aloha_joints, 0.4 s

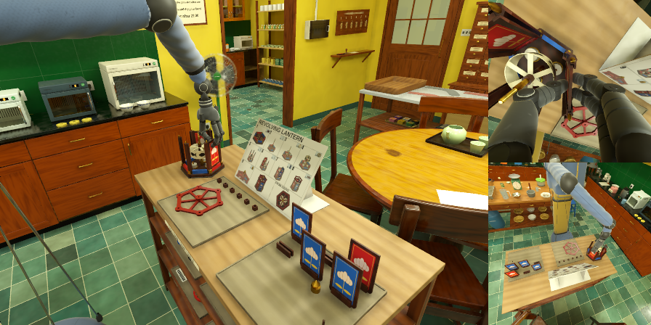R joints 95 5 -126 67 -60 14 -137, 920 11 159, 4 -4 -100, 38 -92 6, 2, tips 0 -13 177, 15 11 178, -15 12 178. Torso joints 906. Base. Camera 307 -1088 679, 52 72 -45, 80 -60 -5
[1.657, 0.080, -2.198, 1.165, -1.040, 0.250, -2.396, 0.01, 0.000, -0.013, 0.177, 0.015, 0.011, 0.178, -0.015, 0.012, 0.178, 0.906, 0.000, 0.000, 0.000]

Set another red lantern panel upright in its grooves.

[1.656, 0.079, -2.198, 1.165, -1.040, 0.249, -2.395, 0.06, 0.000, -0.017, 0.177, 0.015, 0.015, 0.178, -0.015, 0.017, 0.178, 0.906, 0.000, 0.000, 0.000]
